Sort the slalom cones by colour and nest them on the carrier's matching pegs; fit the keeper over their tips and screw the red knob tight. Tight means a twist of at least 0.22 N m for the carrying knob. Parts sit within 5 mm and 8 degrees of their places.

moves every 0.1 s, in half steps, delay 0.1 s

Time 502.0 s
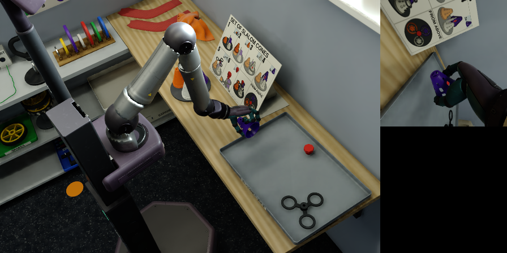C549 R510827527536590475578486560054t515509624i523575626m506583625r490541561l479540555e463696510

R455476578532488528500
R455474578532488528500t499505500i501499499
R457474576530488529500
R458476575530486529500
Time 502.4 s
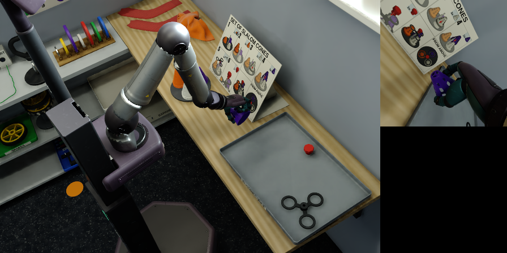C549 R502823542521598494576487564054t515510624i524575625m506583625r490541561l479540555e460692502

R458478575529486531500
R457478574529486531500
R457480576528486532500
R457484579528486532500
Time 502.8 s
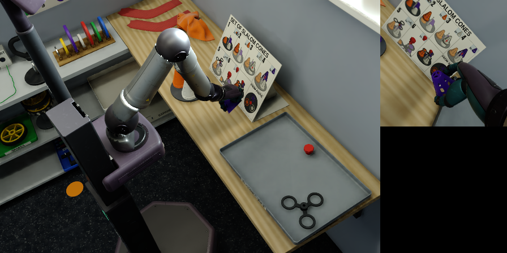C549 R494820556503599512573490568054t514510625i524575625m506583625r490541561l479540555e462692493

R457488582526486534500
R459490583526488534500
R460494588525488535500
R461498593525488535500
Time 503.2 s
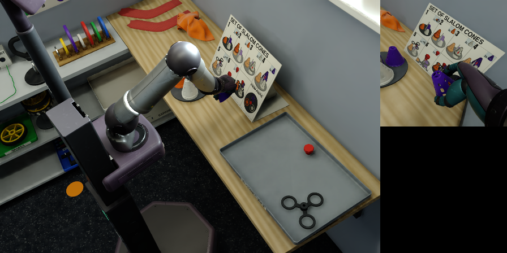C549 R486818571482595526569493572054t514510625i524575625m506583625r490541561l479540555e470700485

R460502598525486535500
R457504598524486537500
R455506596524486537500t501504500i499499500m500497500
R455506594524486537500
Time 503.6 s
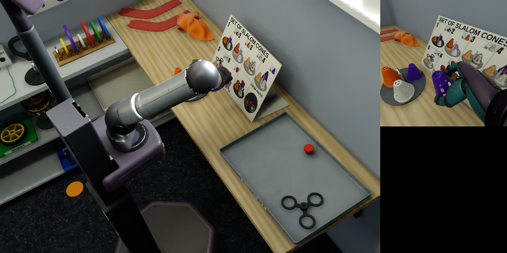C549 R479818589460584536564497577054t514510625i524575625m506583625r490541561l479540555e482718482

R454508595522486535500
R455510596521486537500
R457512595519486536500
R458512591518488534500
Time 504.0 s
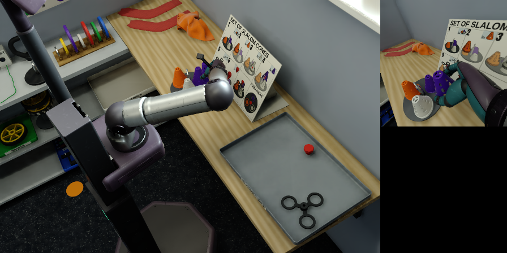C549 R470819606440568541557501582053t515510625i524575625m506583625r490541561l479540555e490742485

R459512583517490529500
R460512576514490526500
R465516565511494521500
R469516553510496516500
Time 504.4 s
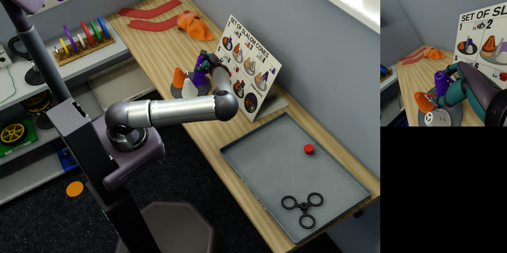C549 R464821620427553542551502586053t515511625i524574625m506583625r490541561l479540555e491760493

R474516539506498511500
R479512527505500507500
R485508517503500503500
R489506509
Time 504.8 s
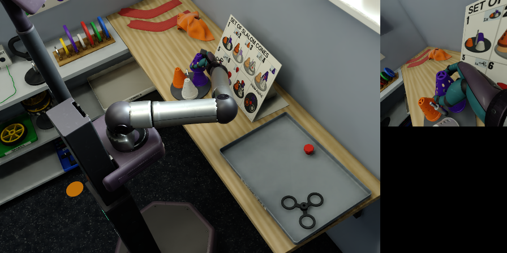C549 R460824626424548543550502586052t515511625i524574625m506583625r490541561l479540555e490768497

Rt500504500i500498500m500496500
R497500500
hold
Rt500505500
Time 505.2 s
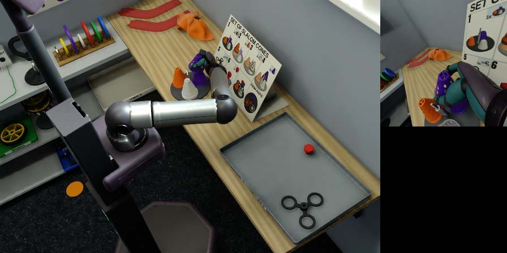C549 R459824627424548544550502586051t515511625i524573625m506582626r490541561l479540555e490769498

Ri500499500
hold
R500498497500500497500
R498498499498500496500
R498500499496500489500
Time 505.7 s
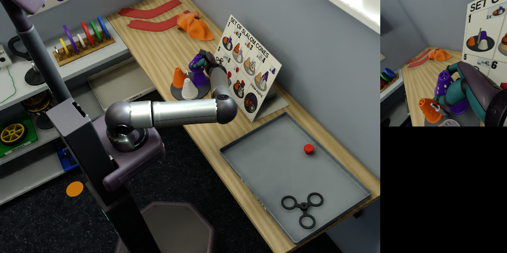C549 R459824627424549544551501586051t515512625i524573625m506582626r490541561l479540555e490768498

R496502499493500483500
R497502497493498475500
R497502497491498471500
R497506497491498468500
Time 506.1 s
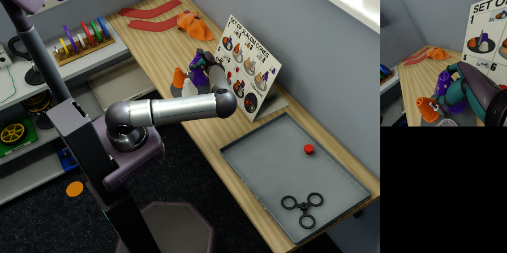C549 R459825627430558541550499586050t515512625i524573625m506582626r490541561l479540555e490759502

R497510497492498469500
R497514497495498472500
R497520497496498478500
R497526497498498485500
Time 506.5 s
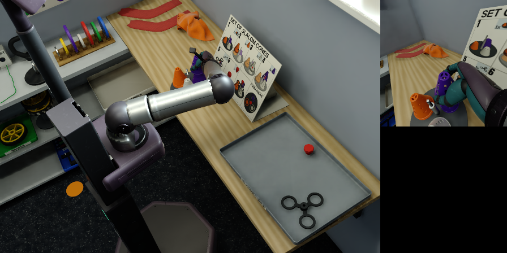C549 R459828627441571538549494587050t515512625i524573625m506582626r490541561l479540555e489749507

R496532499
R498534499498500496500
R500536497
R500536497
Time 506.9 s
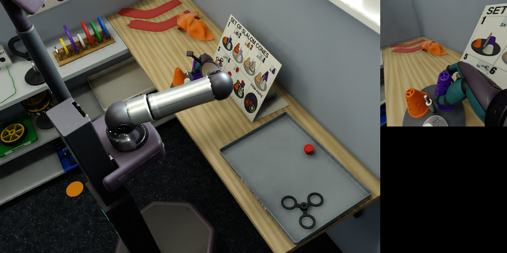C549 R459834627444575536548493588050t515512625i524573625m506582626r490541561l479540555e489752509

R498534499
R498530499
R498524499
R498518499
